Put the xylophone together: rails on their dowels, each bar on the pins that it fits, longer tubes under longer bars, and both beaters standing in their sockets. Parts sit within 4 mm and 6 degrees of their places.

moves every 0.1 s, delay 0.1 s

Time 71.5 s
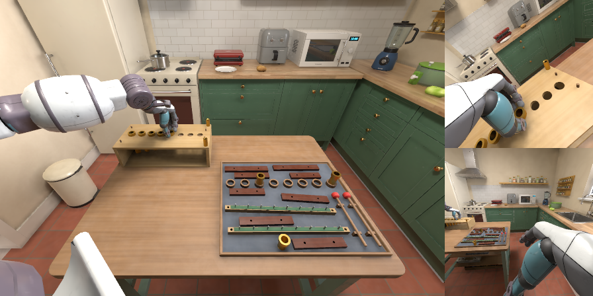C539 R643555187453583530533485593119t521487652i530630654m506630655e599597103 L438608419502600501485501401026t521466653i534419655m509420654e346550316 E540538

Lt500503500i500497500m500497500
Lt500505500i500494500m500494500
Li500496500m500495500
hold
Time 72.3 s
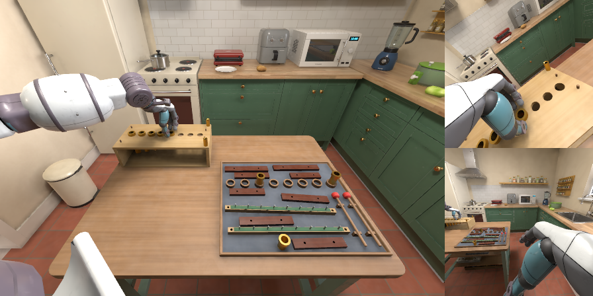C539 R643555187453583530533485593119t521487652i530630654m506630655e599597103 L439605419502600501485501401036t521471653i534414655m509414654e346550316 E540538

L523467493
L537472489
L547481486499500501500
L553491485
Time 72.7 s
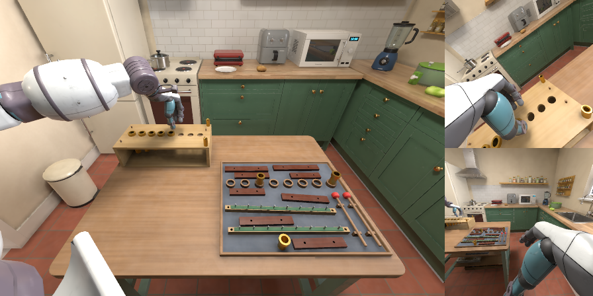C539 R643555187453583530533485593119t521487652i530630654m506630655e599597103 L452594415502600501485501401036t521471653i534414655m509414654e351546323 E540538

L554498485
L553503485
L553505485
L554506484e533487532
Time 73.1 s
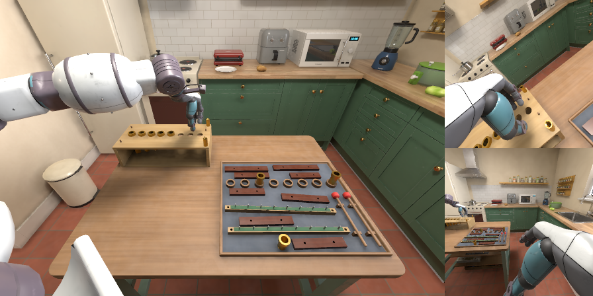C539 R643555187453583530533485593119t521487652i530630654m506630655e599597103 L474594409501600500486500401036t521471653i534414655m509414654e362541336 E540538

Re500500500 L555506484e537484531
L554506484
L552506484
L553505483
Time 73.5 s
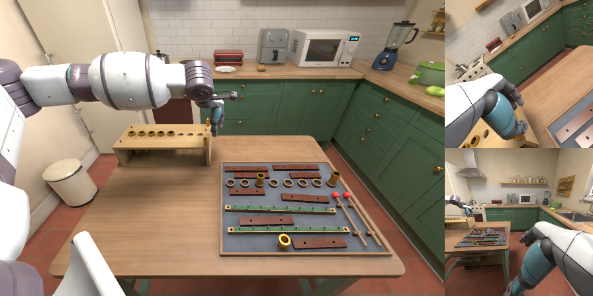C539 R643555187453583530533485593119t521487652i530630654m506630655e599597103 L493596403501600500486500401036t521471653i534414655m509414654e374536345 E540538

L554504483e548486527
L554504484
L554504484
L553506484500500501500
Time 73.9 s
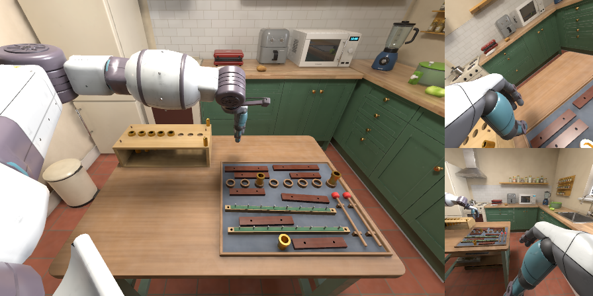C539 R643555187453583530533485593119t521487652i530630654m506630655e599597103 L518598395501600500485500401036t521471653i534414655m509414654e398530359 E540538

L554506485e555490519
L555506486e557492517
L555506485e556495513
L554506484e556497511
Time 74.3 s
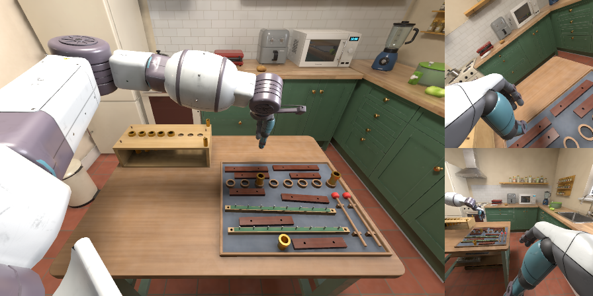C539 R643556187453583530532485593119t521487652i530630654m506630655e599598103 L541601389501600500486500401036t521471653i534414655m509414654e422528366 E540538

L552507483e555497507
L553501484e554496505
L551505484e554500502
L552504484e553501500
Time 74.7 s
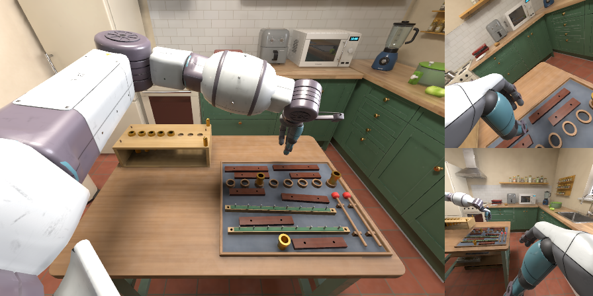C539 R643555187453583530533485593119t521487652i530630654m506630655e599597103 L560603383500600500486500401036t521471653i534414655m509414654e439526368 E540538

L553505484e556500497
L554506484
L554508485
L554512484e555508490
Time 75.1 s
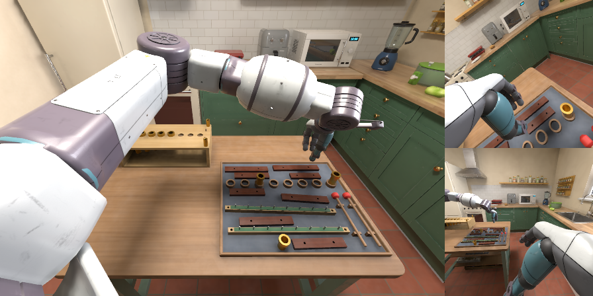C539 R643556187453583530533485593119t521487652i530630654m506630655e599597103 L582605377500600500486500401036t521471653i534414655m509414654e462527367 E540538

L553513484e555507487
L547518485e548511487
L539523487e539514488
L523524493
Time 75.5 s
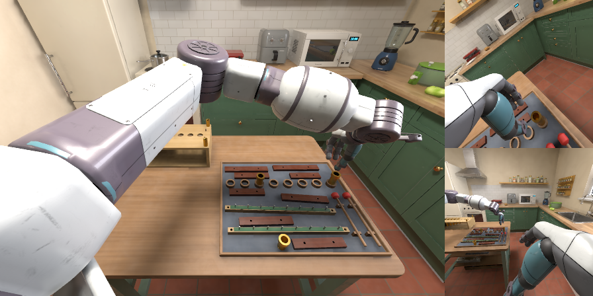C539 R643556187453583530533485593119t521487652i530630654m506630655e599597103 L602611371500600500486500401036t522471653i534414655m509414654e484531362 E540538

L509517499
L500510502500500500500
L499505501
L500502500
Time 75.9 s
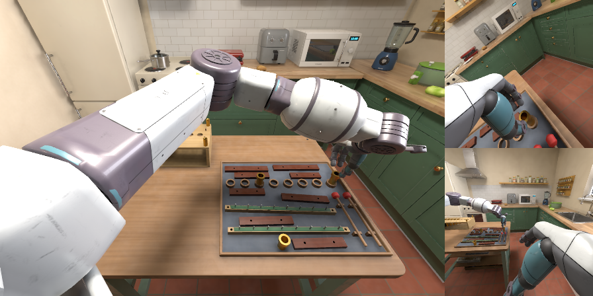C539 R643555187453583530533485593119t521487652i530630654m506630655e599597103 L607617369500600499486499401036t522471653i534414655m509414654e491535360 E540538

hold
hold
hold
hold
